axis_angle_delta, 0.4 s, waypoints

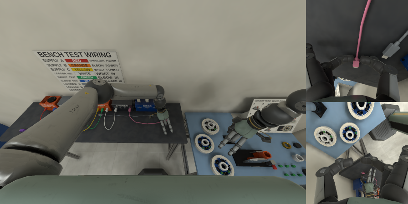R 338 -404 163, 5 17 -98, -81 59 6, 15, tips 0 -17 129, 23 103 129, 0 16 131, -23 99 133. L 504 -86 2, -5 -19 -98, 96 26 -10, 13, tips 0 16 128, 23 -102 129, 0 -14 130, -23 -101 131. Base. Head 0 51. Camera 130 -3 703, 63 0 -78, 0 -100 0

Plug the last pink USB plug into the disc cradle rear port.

right position: 0.0 0.0 0.0; gripper: 1.6; thumb: 0.0 0.0 0.0; index: 0.0 0.0 0.0; middle: 0.0 0.0 0.0; ring: 0.0 0.4 -0.4
left position: -0.3 -0.1 -0.2; rotation: -0.39 0.88 -0.26 0.3; gripper: 0.3; thumb: 0.0 -0.4 0.1; index: 0.0 0.0 0.0; middle: 0.0 0.6 0.0; ring: 0.0 -0.2 -0.2
base: 0.0 0.0 0.0
head: 0.1 -0.1
